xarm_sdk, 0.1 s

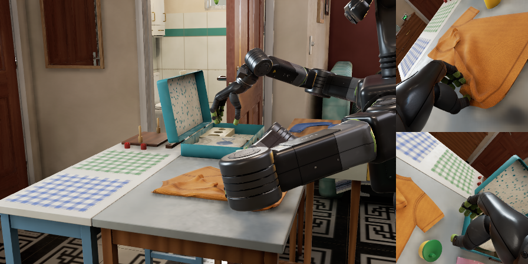R 554 -225 172, 0 0 -100, 100 -8 0, 52, tips 15 13 124, 21 80 125, 4 80 125, -13 81 122, -28 83 109. L 392 82 16, 3 -2 -100, -88 48 -3, 27, tips 16 -30 123, 21 -71 125, 4 -72 125, -12 -70 122, -28 -72 109. Base. Camera 97 1165 460, 37 -91 -22, -93 -37 -2
right.set_servo_cartesian([554.3, -225.5, 171.8, 179.8, -0.2, 85.2])
right.set_gripper_position(457)
right.move_thumb(14.6, 13.4, 124.2)
right.move_index(21.4, 80.2, 125.1)
right.move_middle(3.7, 79.9, 125.4)
right.move_ring(-12.8, 81.0, 121.6)
right.move_little(-27.8, 82.6, 109.0)
left.set_servo_cartesian([392.0, 81.6, 15.5, -178.0, -0.1, -118.6])
left.set_gripper_position(237)
left.move_thumb(16.0, -29.5, 122.8)
left.move_index(20.8, -71.1, 124.7)
left.move_middle(4.1, -71.6, 124.5)
left.move_ring(-12.1, -69.9, 121.6)
left.move_little(-28.0, -71.8, 109.1)
base.move(0.0, 0.0, 0.0)

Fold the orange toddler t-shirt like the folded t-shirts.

right.set_gripper_position(459)
right.move_thumb(14.7, 13.6, 124.2)
right.move_index(21.4, 79.9, 125.1)
right.move_middle(3.7, 79.6, 125.4)
right.move_ring(-12.8, 80.3, 121.7)
right.move_little(-27.8, 82.8, 109.0)
left.set_servo_cartesian([392.6, 81.3, 12.1, -178.5, -0.1, -118.6])
left.set_gripper_position(171)
left.move_thumb(15.9, -33.5, 122.2)
left.move_index(20.8, -66.1, 124.2)
left.move_middle(4.1, -68.7, 124.5)
left.move_ring(-12.1, -66.9, 121.6)
left.move_little(-27.1, -68.0, 109.1)
base.move(0.0, -0.1, 0.0)
